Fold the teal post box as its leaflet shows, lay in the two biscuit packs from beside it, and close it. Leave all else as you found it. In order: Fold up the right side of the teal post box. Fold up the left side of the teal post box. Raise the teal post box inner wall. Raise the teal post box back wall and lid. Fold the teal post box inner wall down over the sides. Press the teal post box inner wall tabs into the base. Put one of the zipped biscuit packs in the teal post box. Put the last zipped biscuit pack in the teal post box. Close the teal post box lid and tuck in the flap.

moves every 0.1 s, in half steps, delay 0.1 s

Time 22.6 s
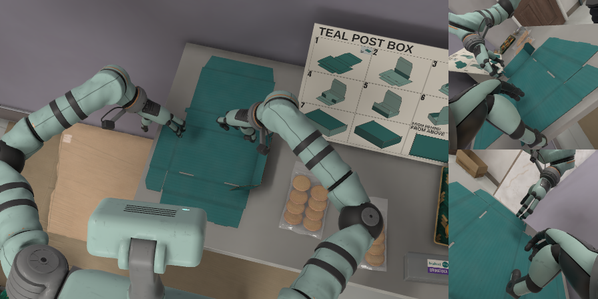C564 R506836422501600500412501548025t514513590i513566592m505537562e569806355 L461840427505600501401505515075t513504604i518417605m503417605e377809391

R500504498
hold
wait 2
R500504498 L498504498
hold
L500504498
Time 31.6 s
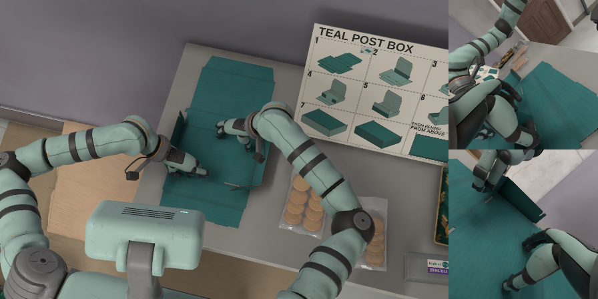C564 R505849423502600501412502548066t512502606i517582605m504579604e567814355 L479847400517599498403517515026t514487591i513434592m505464562e380818390

L503502532
L501500512
L502490484t499499499
L504472461
L499444466
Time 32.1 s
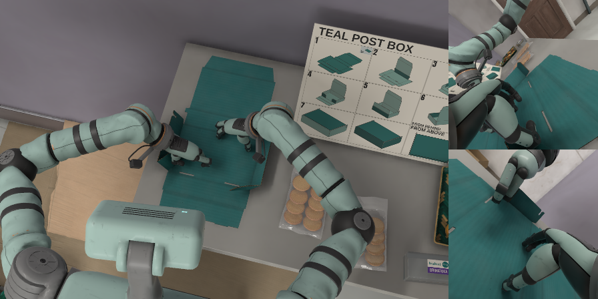C564 R505849423502600501412502548066t512502606i517582605m504579604e567814355 L480845405517599499403517515026t514488591i513434592m505464562e382818391

L494430480498498500500
L500458482498484502500t501500501
L506492475498470504500
L511508465499456506500
L514512457499446506500t499500500
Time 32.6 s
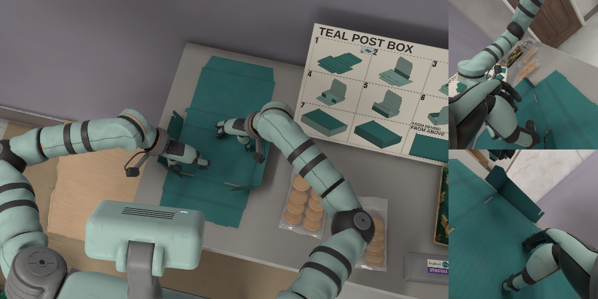C564 R505849423502600501412502548066t512502606i517582605m504579604e567814355 L479834398516599500401516503026t514487591i513434592m505464562e379808392

L514512455496442504500t499500500e523488512
L514512457496440504500e542492516
L516512456497440506500
L514516457497440506500
L514538458497440506500
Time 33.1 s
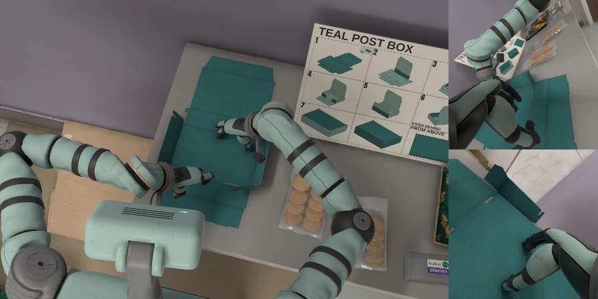C564 R505849423502600501412502548066t512502606i517582605m504579604e567814354 L482836386509599505414510450026t513487591i513434592m505464562e388804396

L517558462497444506500
L514554473496458504500
L508540483496472504500
L505522491498486502500
hold
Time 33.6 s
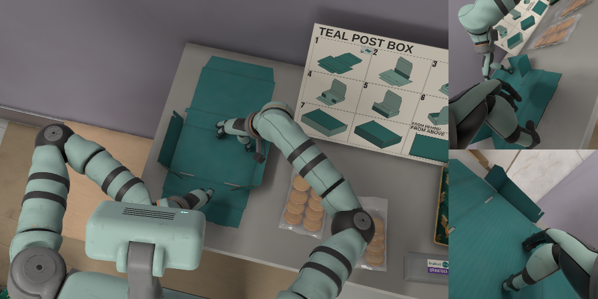C564 R505849423502600501412502548066t512502606i517583605m504579604e567814355 L484847377502600505443506418026t513487591i513434592m505464562e409803399

hold
hold
hold
L502506502
L504506502
hold
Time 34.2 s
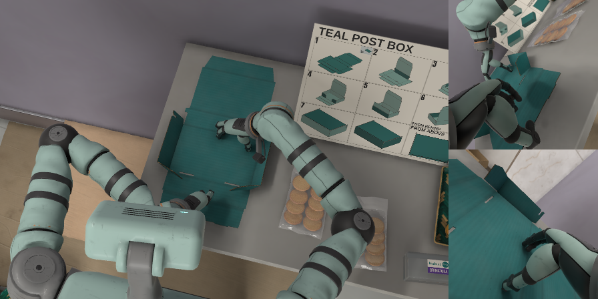C564 R505849423502600501412502548066t512502606i517583605m504579604e567814354 L484848376502600505445505417026t513487591i513434592m505464562e410803399

hold
L502504502
hold
L502510502
L502522502
L502526502
L502526504
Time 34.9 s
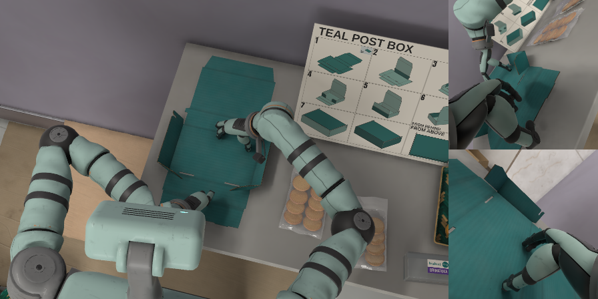C564 R505849423502600501412502548066t512502606i517583605m504579604e567814354 L484850377502600505445505417026t513487591i513434592m505464562e410805399

L502522504
L502518504
L503512508
L503510514
L506510518
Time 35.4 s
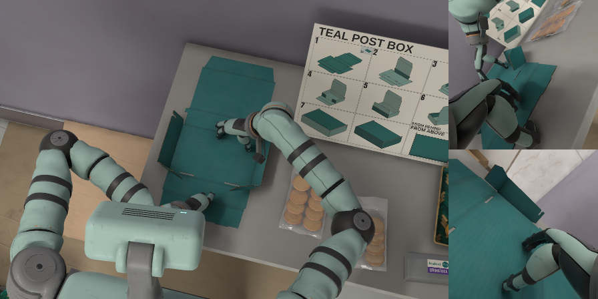C564 R505849423502600501412502548066t512502606i517583605m504579604e567814354 L484854378502600505445505417025t513487590i513435591m505464562e409809398

L505510516
L505504512500498500500
L505496510
L505488508i500499500
L505480508
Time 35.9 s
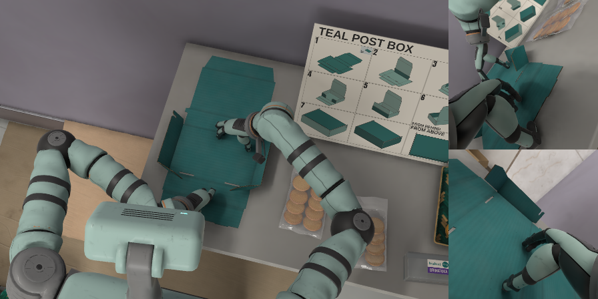C564 R505849423502600501412502548066t512502606i517583605m504579604e567814355 L485853380502600505445505416027t514489592i513434592m505464562e408808398

L505476508t499497499
L505476512t499496498
L507472515
L508468517t499495497
L508466521
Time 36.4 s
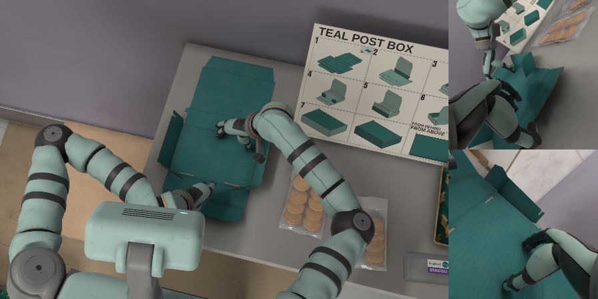C564 R505849423502600501412502548066t512502606i517583605m504579604e567814354 L485846382502600505445505416028t514489591i513434592m505464562e408802399

L508466525t499496498
L509466529
L511470533
L511478531504506498500
L510492523511514493500t500499500
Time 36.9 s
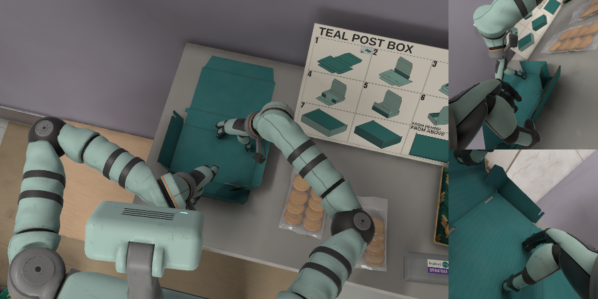C564 R505849423502600501412502548066t512502606i517583605m504579604e567814354 L487836388502600505445505417024t513486589i513434592m505464562e406796399

L510504521519520486500
L510512525522522482500t501500500
L511512529524522480500
L510510525524524478500t501501500
L510504525520518480500t499501500
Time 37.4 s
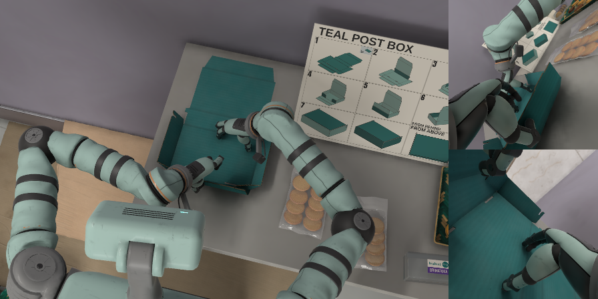C564 R505849423502600501412502548066t512502606i517583605m504579604e567814354 L490835395517597519434526430024t515485589i513434592m505464562e398805398

L509500527515508485500
L507500529509502489500t499501500
L509500529
L508500523t500501500
L505500514t500501500
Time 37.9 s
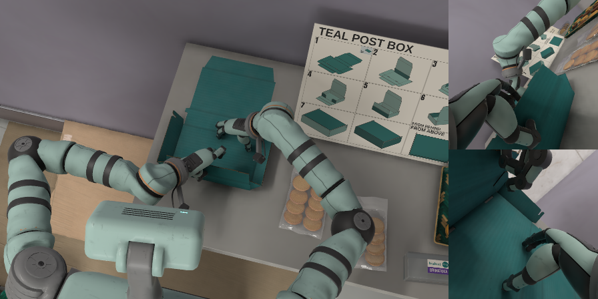C564 R505849423502600501412502548066t512502606i517583605m504579604e567814354 L492834403531591528432542439026t515487590i513434592m505463562e391811396

L502486504t501500500
L500460500
L487450507498508504500t501500500
L464458523495522511500
L444474543490538519500
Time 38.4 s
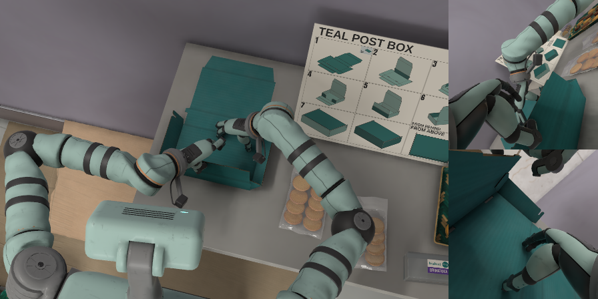C564 R505849423502600501412502548066t512502606i517583605m504579604e567814354 L491826404530591527431541441027t516488590i513434592m505464562e389805396

L429492561486552523500t498499500
L435506576488554521500t497499500
L452516589492548517500i500501500
L481528594497544514500
L507542596503538512500
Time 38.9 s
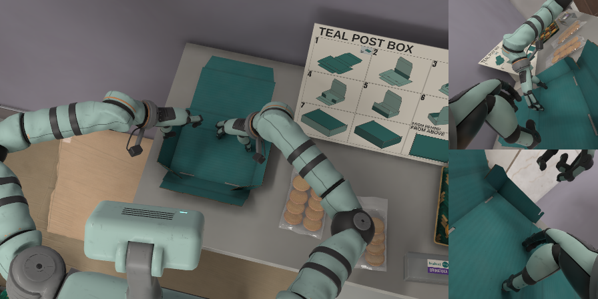C564 R505849423502600501412502548066t512502606i517583605m504579604e567814354 L475825422520598508406521474026t514487590i513434592m505464562e375792391

L521552594505534512500
L523554594507532511500
L524564584507526509500
L522578568505516506500
L519576548
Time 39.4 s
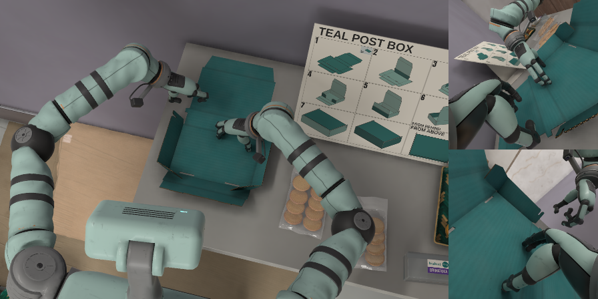C564 R505849423502600501412502548066t512501606i517583605m504579604e567814354 L478838447513599506401513507025t513487590i513435592m505464562e398803398

L513558529
L507544515502500504500
L503534506
L504526502502500502500
L506522499
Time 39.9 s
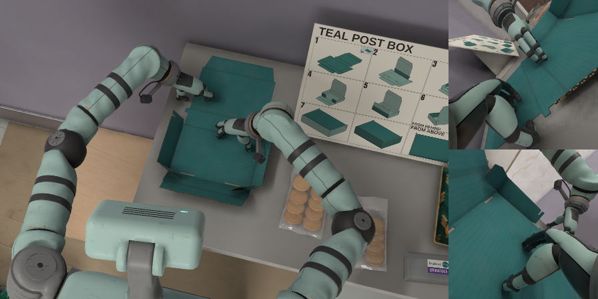C564 R505849423502600501412502548066t512502606i517583605m504579604e567814354 L481852455512599506401511510025t513487590i513435592m505464562e411809398

L508516499
L512510497
L516510497t501501501
L516510497
L514508497
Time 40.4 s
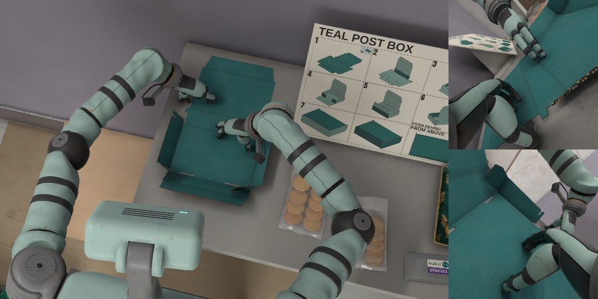C564 R505849423502600501412502548067t512502606i517583605m504579604e567814354 L483853455512599507401511510025t513487590i513435592m505464562e413810398

L512508497
hold
Lt501499500
Lt501498500
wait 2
L510502495503500494500t501497500
L509494493507500489500
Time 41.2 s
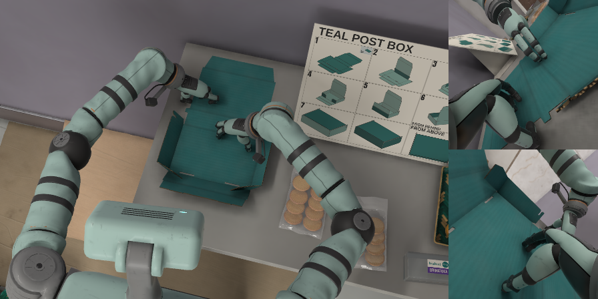C564 R505849423502600501412501548067t512501606i517583605m504578604e567814354 L484853454511599507401511510027t513488591i513435592m505464562e414810398

L507488491514502483500
L507484489522502478500t502496499e443516493
L505480486528504475500t503495498
L502476482532506473500
L496474482536506473500t500499499
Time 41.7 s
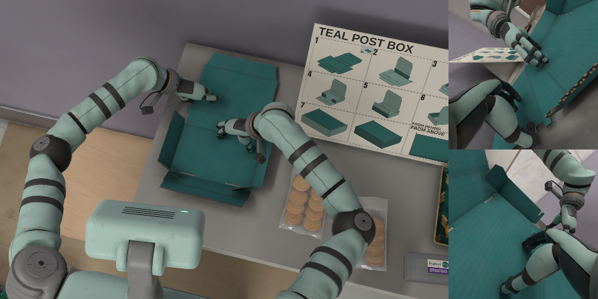C564 R505850423501600501412501548069t513498605i517583605m504578604e567814354 L485849453528593523404525515025t514487591i513435592m505464562e400814397

L496474480540506474500t499501500
L496476476542506476500t499502501
L495478472542506480500
L497482472535504487500
L498488474526502494500e475508486
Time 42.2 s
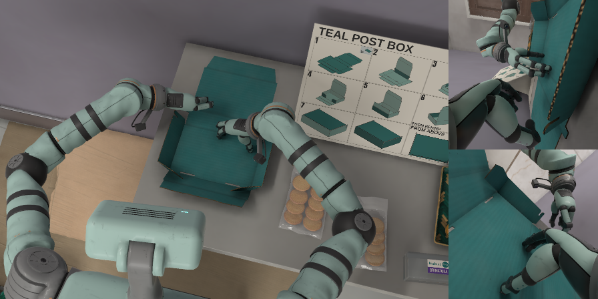C564 R505850423502600501412501548069t512498605i517583605m504578604e567814354 L484839447550569552413537533025t514486591i513435592m505464562e385824390

L500496484e485500493
L502504496e498500500
L505510512492500501500
L508516521484500503500
L506522526476500506500
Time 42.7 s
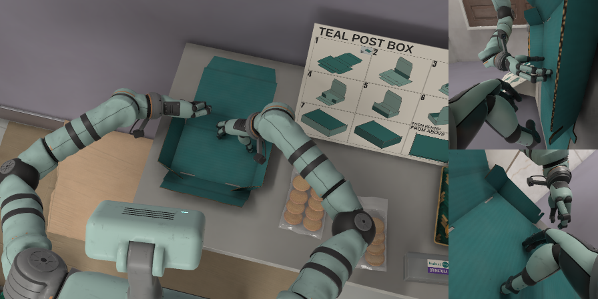C564 R505850423502600501412501548069t512498605i517583605m504578604e567814354 L484837445552563558414537537025t514487591i513435592m505464562e382825389

L502524526469500507500
L498526526463500508500
L494526527463500510500
L487518529473500509500
L483510532482498504500
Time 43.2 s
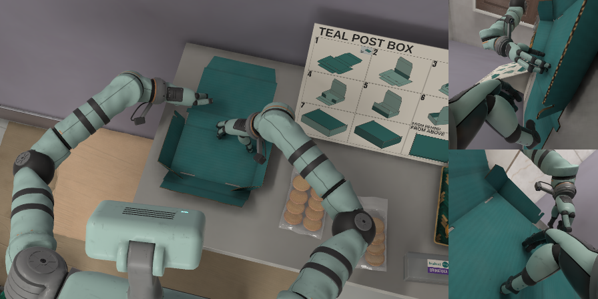C564 R505850423501600501412501548069t512498605i517583605m504578604e567814354 L484844451547581536412540526025t514487591i513435592m505464562e392822393

L493522531488492501500
L505534530494486499500
L508526519498490498500
hold
hold
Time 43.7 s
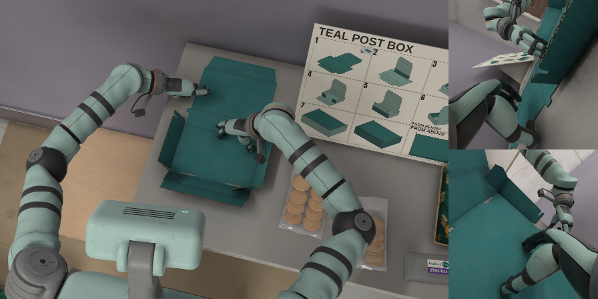C564 R505850423501600501412501548069t513498605i517583605m504578604e567814354 L482849459545584530411542516025t514487591i513435592m505464562e398822394

hold
L504504496491500513500
L505506491482502526500
L505506491475502536500
L505504489470502541500
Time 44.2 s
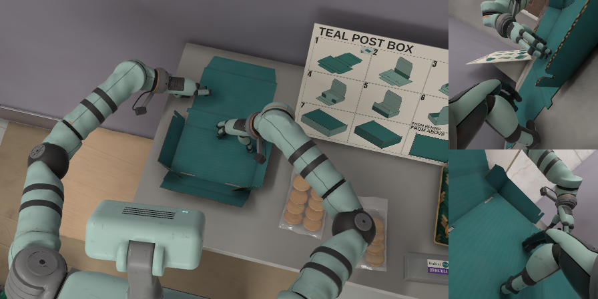C564 R505850423501600501412501548070t512498605i517582605m504577604e567814354 L482850458537590524407534514025t514487591i513435592m505464562e400818395

L503502492475502534500
L503504494484502522500
L504512496493500511500
L506520497
L506522499
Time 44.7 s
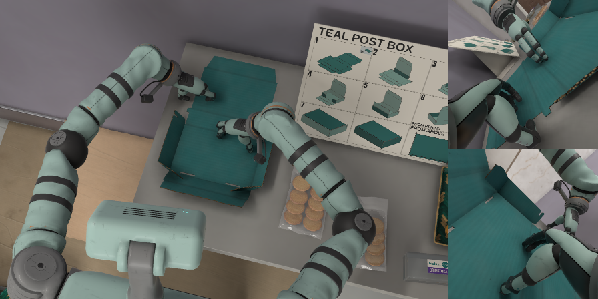C564 R505850423501600501412501548070t513498605i517583605m504578604e567814354 L482851455512599507401512511025t514487591i513435592m505464562e412809398

L506518499
L508512499
L514512499t499500500
L516512497
L514510497t500501500
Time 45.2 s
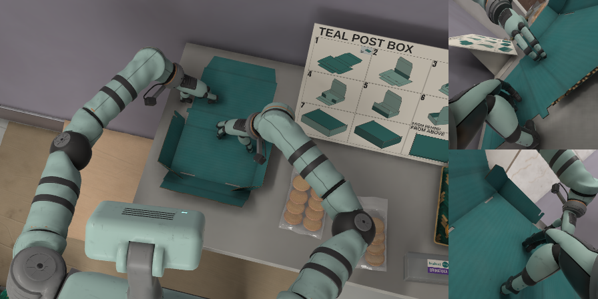C564 R505850423502600501412501548070t512498605i517583605m503578604e567814354 L484853455512599507401511511025t513487590i513435592m505464562e415810398

L512510497
L512510497
Lt502499500
Lt502498500
Lt502497500
hold
L508510497t502496500
